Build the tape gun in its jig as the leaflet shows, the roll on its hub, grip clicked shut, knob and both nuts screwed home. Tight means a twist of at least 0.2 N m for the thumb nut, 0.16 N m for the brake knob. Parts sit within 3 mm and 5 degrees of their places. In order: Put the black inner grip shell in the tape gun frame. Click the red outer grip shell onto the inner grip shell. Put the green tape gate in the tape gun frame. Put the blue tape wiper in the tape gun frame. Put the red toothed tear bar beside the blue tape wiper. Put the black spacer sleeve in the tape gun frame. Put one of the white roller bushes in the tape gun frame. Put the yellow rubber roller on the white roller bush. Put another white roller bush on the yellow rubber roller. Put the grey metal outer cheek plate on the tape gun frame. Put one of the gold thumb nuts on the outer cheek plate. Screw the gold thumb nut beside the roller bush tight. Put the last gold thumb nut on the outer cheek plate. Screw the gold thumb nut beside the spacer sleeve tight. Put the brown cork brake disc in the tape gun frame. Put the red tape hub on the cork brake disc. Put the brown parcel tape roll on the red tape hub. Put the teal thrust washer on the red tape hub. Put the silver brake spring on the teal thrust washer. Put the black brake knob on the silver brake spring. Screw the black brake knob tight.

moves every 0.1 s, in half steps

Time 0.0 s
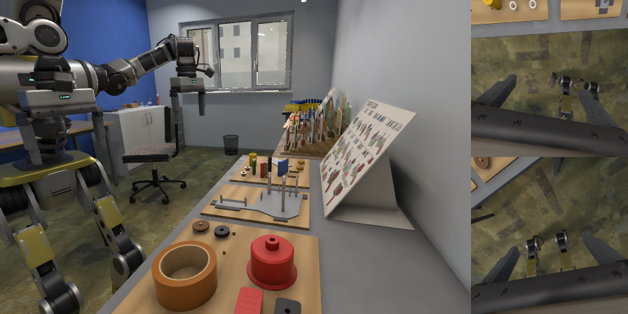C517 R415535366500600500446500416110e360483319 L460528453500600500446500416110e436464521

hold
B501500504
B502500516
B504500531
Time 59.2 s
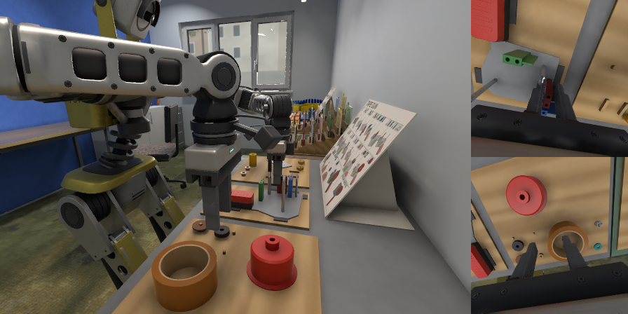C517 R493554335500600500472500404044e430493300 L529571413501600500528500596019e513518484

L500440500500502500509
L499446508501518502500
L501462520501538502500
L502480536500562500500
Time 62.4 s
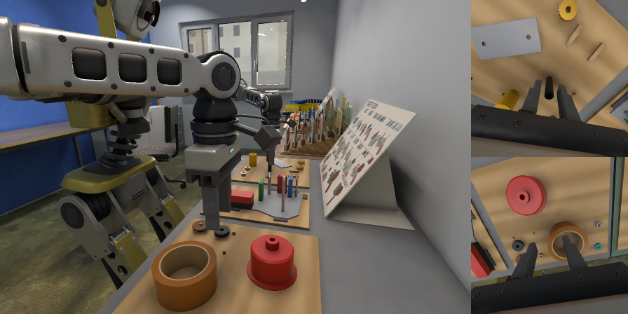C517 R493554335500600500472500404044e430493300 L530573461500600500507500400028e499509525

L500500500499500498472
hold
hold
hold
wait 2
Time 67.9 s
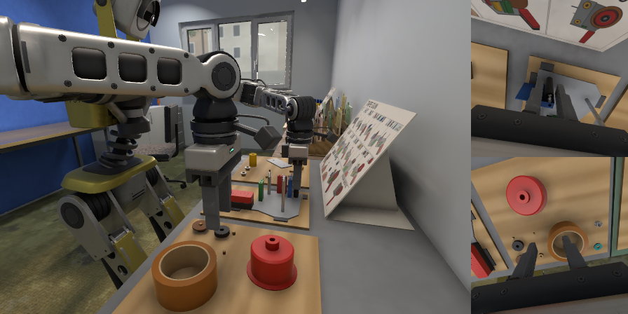C517 R493554335500600500472500404044e430493300 L542573406500600500473500404022e515511472

L500468500
L498450501
L494440505500500500514
L480450523
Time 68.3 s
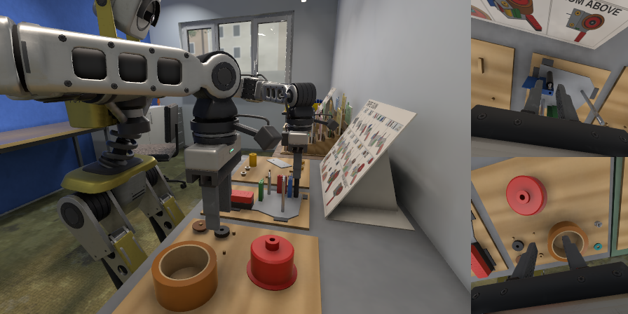C517 R493554334500600500472500404044e430493300 L542564406501600500473500404024e516506474

L464472544
L447498567
L435514581
L427522587
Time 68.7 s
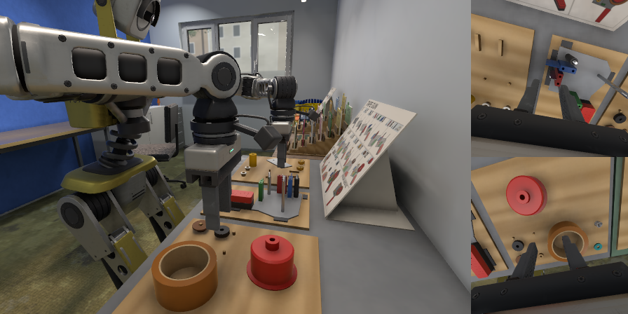C517 R493554334500600500472500404044e430493300 L531560420501600500473500404036e515506490

L425522587
L426524586
L429524586
L433522582
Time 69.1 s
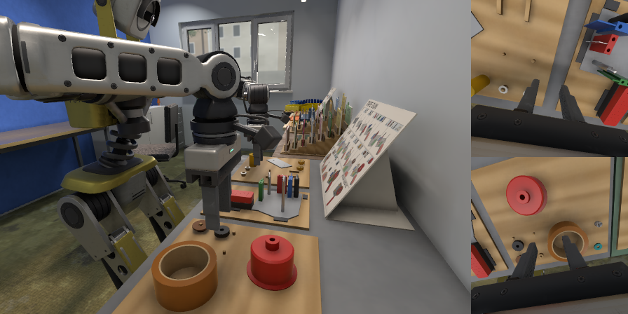C517 R493554334500600500472500404044e430493300 L515565439501600500473500404036e508508511

L441518572500500503500
L455514552
L472510529
L486504512
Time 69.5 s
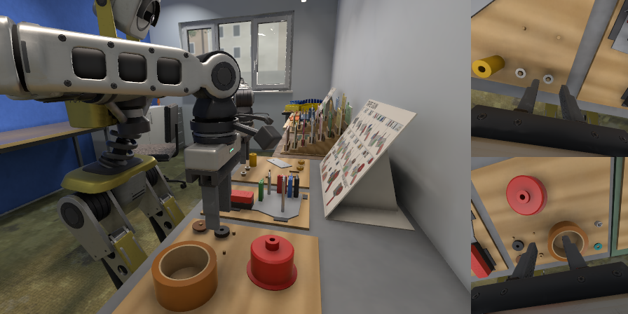C517 R493554335500600500472500404044e430493300 L505568451500600499473499404036e500508523

hold
hold
hold
L502508499
L502520499
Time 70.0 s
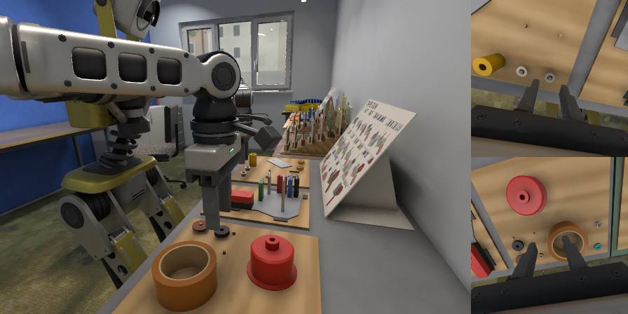C517 R493554334500600500472500404044e430493300 L505569451500600500473500404036e500508523

L502534499
L500544500
L500538500
L499524498
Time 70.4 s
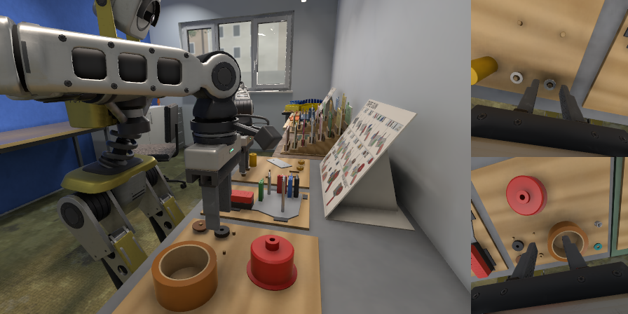C517 R493554335500600500472500404044e430493300 L505577451500600500473500404036e500512522

L499516498
L499512498
L500506500
L500502500
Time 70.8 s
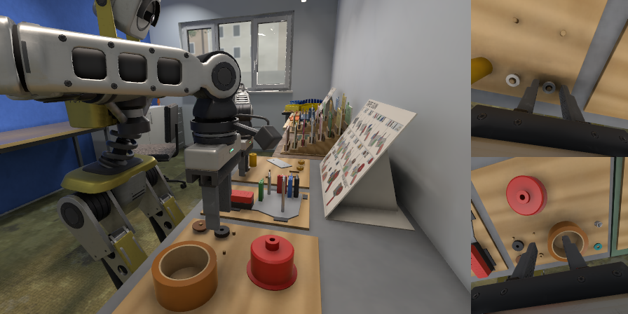C517 R493554335500600500472500404044e430493300 L505580451500600500473500404036e500513522

hold
L500500500500500500464
hold
hold
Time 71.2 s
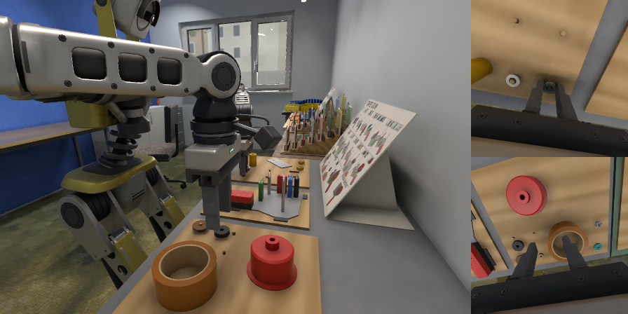C517 R493554335500600500472500404044e430493300 L505580451500600500473500404021e500513522

hold
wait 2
L502488499
L502476499
L505462490500498500500
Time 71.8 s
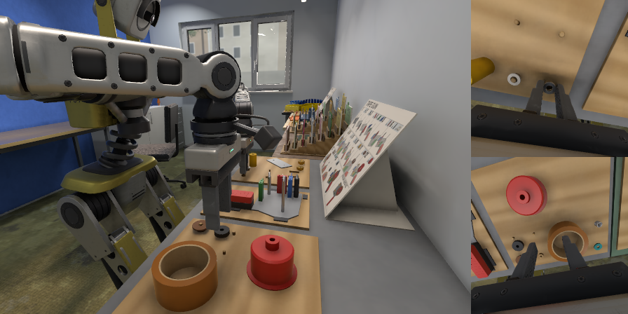C517 R493554334500600500472500404044e430493300 L505577451500600500473500404021e500512522

L512452477500496500500
L522452452501492502500
L530458431501486502500
L538462419500484500500
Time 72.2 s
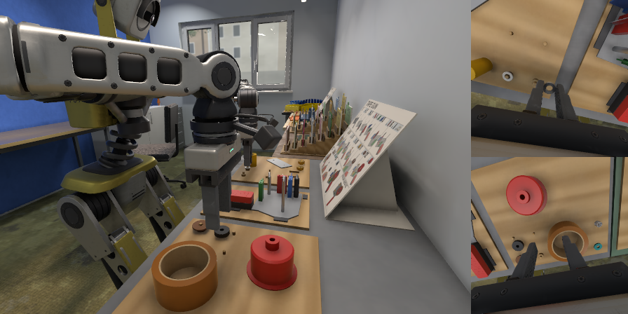C517 R493554335500600500472500404044e430493300 L509567441499600500479500402021e506510513

L540464415499484498500
L541468414500484500500
L541470414500484500500
L538478425499486498500
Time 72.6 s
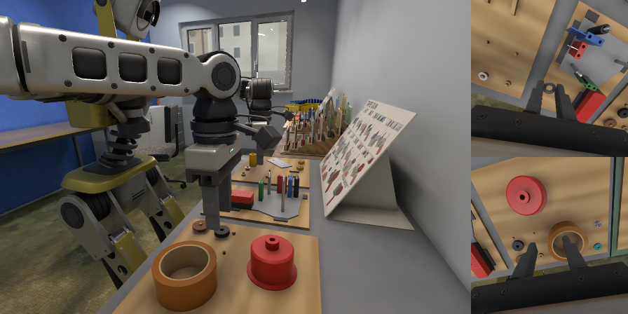C517 R493554334500600500472500404044e430493300 L518560422499600500491500400021e514508493

L530490440499488498500
L520506459499492498500
L512516474499496498500
L506518489
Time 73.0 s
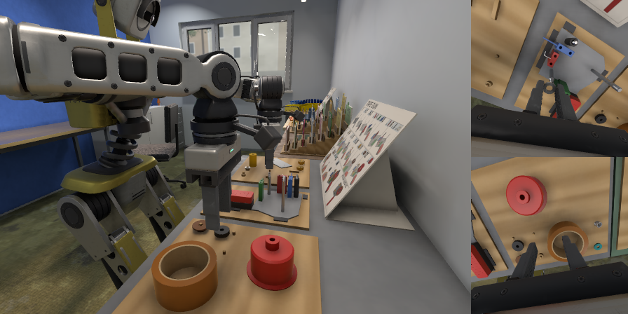C517 R493554334500600500472500404044e430493300 L523560411500600500498500400021e515508483

L503514497
L500508500
hold
hold
L498502501
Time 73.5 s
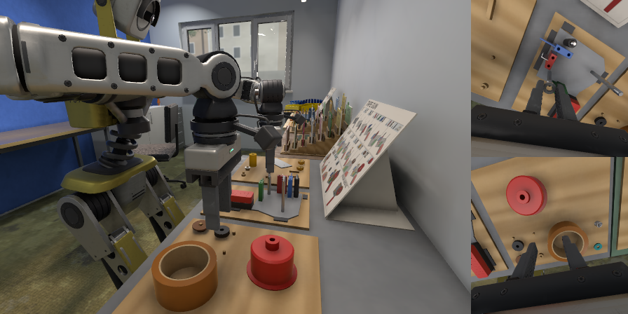C517 R493554335500600500472500404044e430493300 L523562411500600500498500400021e515509483

L499506498
L499512498
L500516500
L500518500
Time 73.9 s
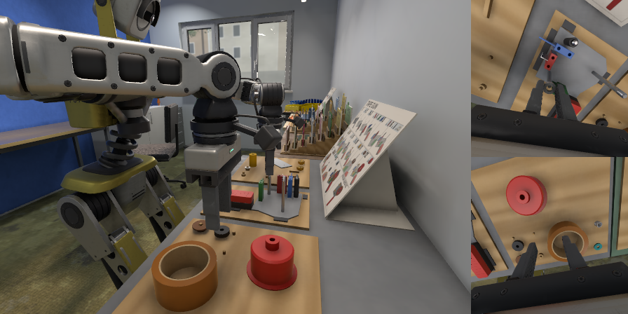C517 R493554334500600500472500404044e430493300 L523564411500600500498500400021e515510483

L500518500
L500518497
L502516499
L499512498
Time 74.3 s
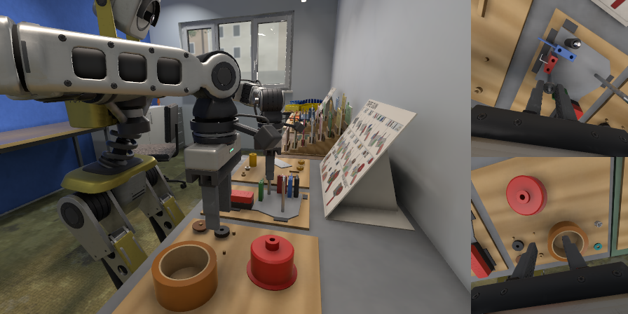C517 R493554335500600500472500404044e430493300 L523568411500600500498500400021e515512483

hold
hold
L499508498
L499520498
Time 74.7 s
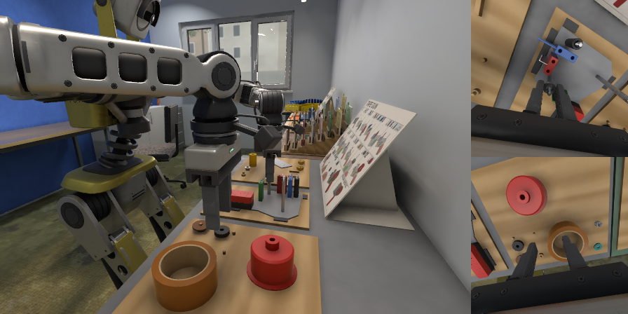C517 R493554335500600500472500404044e430493300 L523570411500600500498500400021e515513483

L500534500
L500542500
L500540500
L500532500
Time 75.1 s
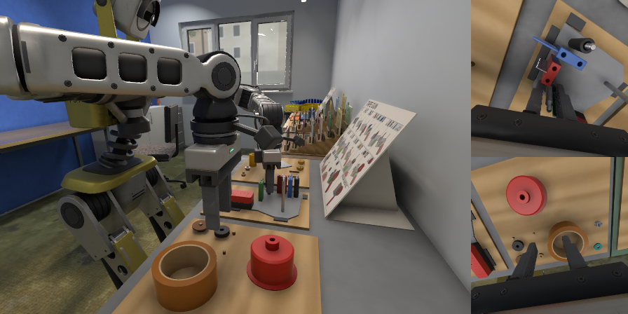C517 R493554334500600500472500404044e430493300 L523578411500600500498500400021e514516482

L500522500
L500514500
hold
hold
hold
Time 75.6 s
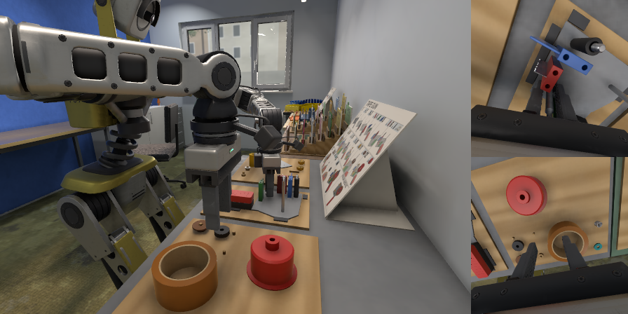C517 R493554335500600500472500404044e430493300 L523580411500600500498500400021e513518482

L500500500500498500514
L500500500500498500509
hold
hold
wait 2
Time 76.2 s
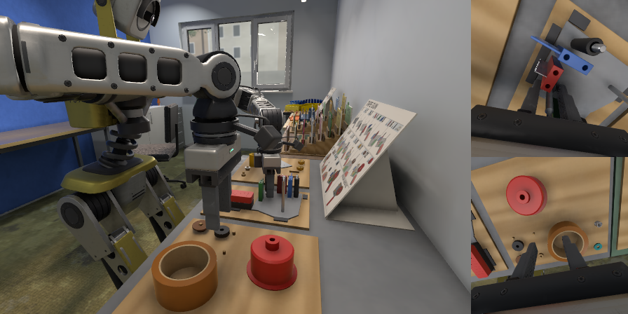C517 R493554335500600500472500404044e430493300 L523581411500600500499500400030e513518482

L500488500
L500472500
L500454500
L500440500
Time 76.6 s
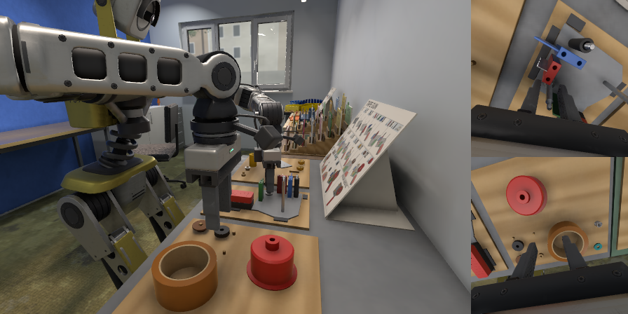C517 R493554335500600500472500404044e430493300 L523575411500600500499500400030e514515482

L500432500
L498434504501500502514
L497448524
L494466548
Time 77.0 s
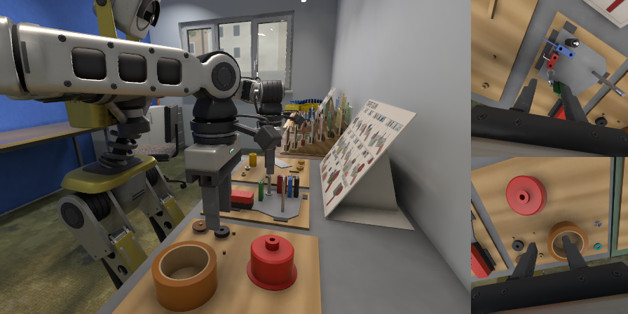C517 R493554334500600500472500404044e430493300 L523561413500600500499500400044e515509485

L488484574
L486500594
L484510604
L483514605
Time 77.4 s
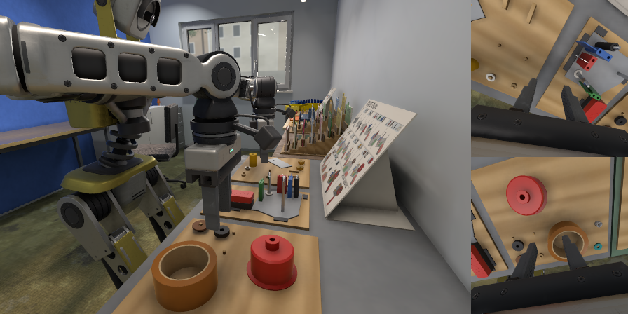C517 R493554335500600500472500404044e430493300 L520560432500600500499500400044e511508504

L483514605
L486512605
L487512607
L486512605
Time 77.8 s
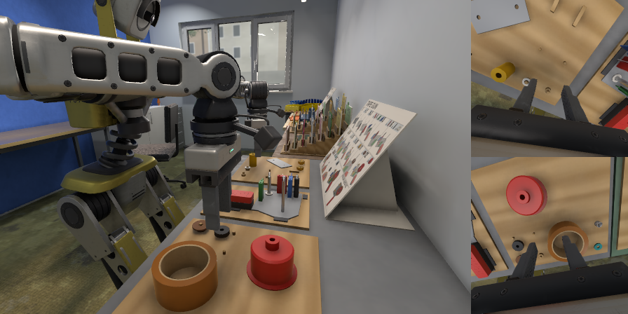C517 R493554335500600500472500404044e430493300 L517563456500600500499500400044e498506526

L485512598
L487512588
L491510563
L496506538
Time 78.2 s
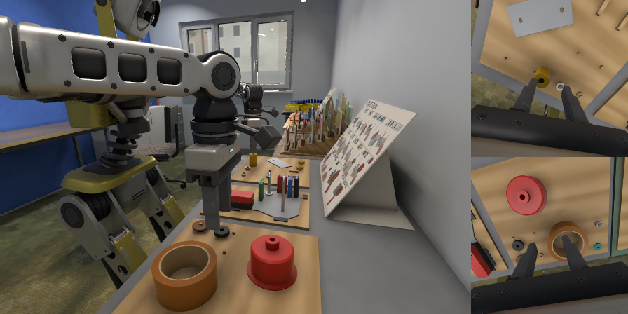C517 R493554335500600500472500404044e430493300 L515565474500600500498500400044e484502539

L497504518
hold
hold
hold
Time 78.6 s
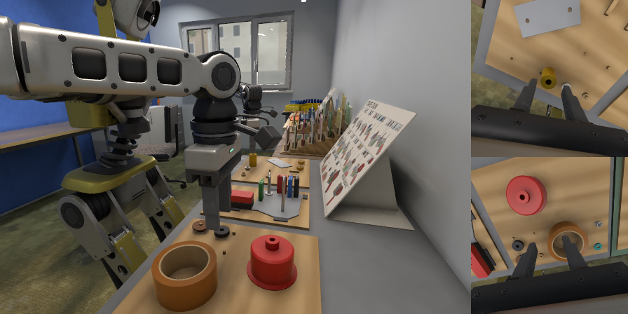C517 R493554334500600500472500404044e430493300 L514566477499600500498500400044e482502541

L500512500
L498526501
L498534501
L500536500
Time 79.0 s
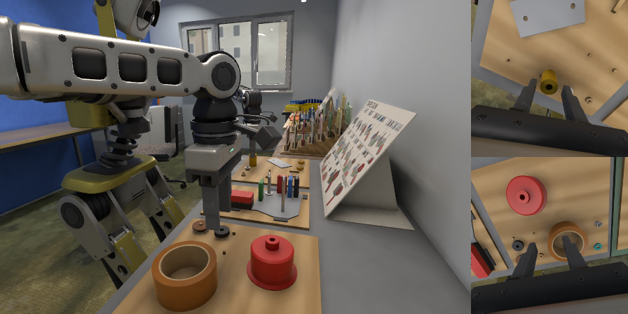C517 R493554335500600500472500404044e430493300 L514571477499600500499500400044e482503540

L499530498
L500520500
hold
L501502502
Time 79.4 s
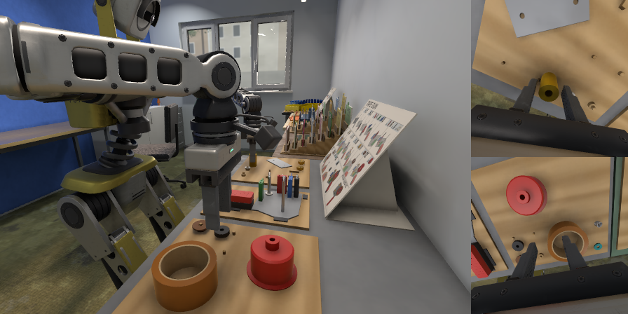C517 R493554335500600500472500404044e430493300 L514575477499600500499500400044e483504540

L500500500502502499460
L500500500500500500460
L499500498500500500470
L500500500
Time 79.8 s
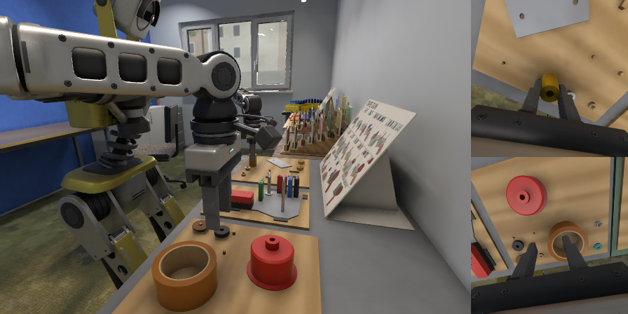C517 R493554335500600500472500404044e430493300 L514575477500600500498500400029e483504540

hold
hold
L500488500
L500472497
L504460480e515488493
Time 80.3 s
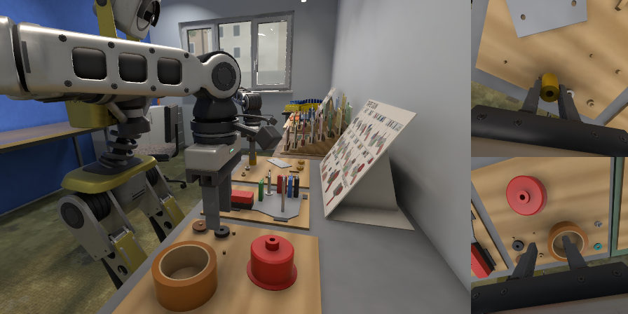C517 R493554335500600500472500404044e430493300 L514572477500600500498500400029e483504540

L509456455
L515460426
L517468403
L515472392
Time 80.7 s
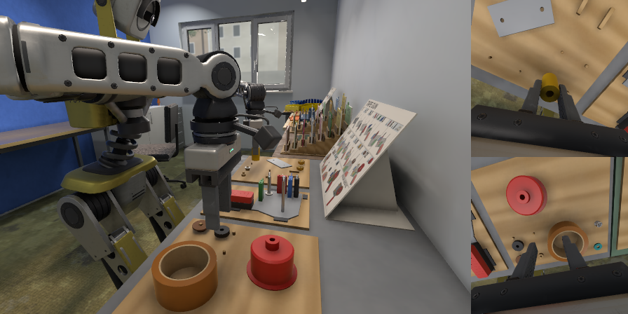C517 R493554335500600500472500404044e430493300 L516564465500600501498501400029e495505530

L513472390
L512472392
L510474390
L513476390e548494400
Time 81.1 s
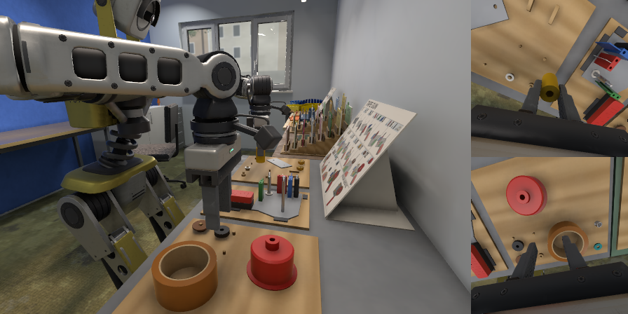C517 R493554335500600500472500404044e430492300 L519558437500600501498501400029e509507508

L516478393e538490401
L517482403e527490410
L514488419
L511498440
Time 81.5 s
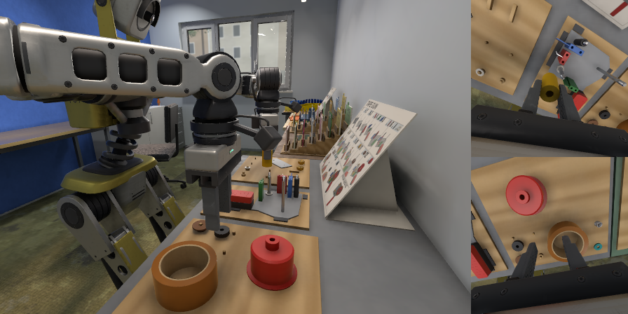C517 R493554334500600500472500404044e430493300 L522554418500600501498501400029e516504487

L508506461
L505510482
L502512496
hold
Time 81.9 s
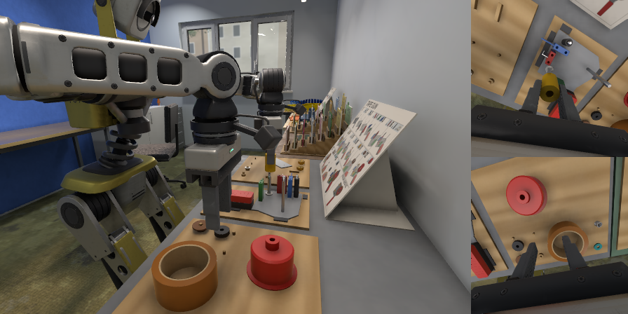C517 R493554335500600500472500404044e430493300 L523556411500600501498501400029e516505482

hold
hold
L500502500498500501500
L498506501
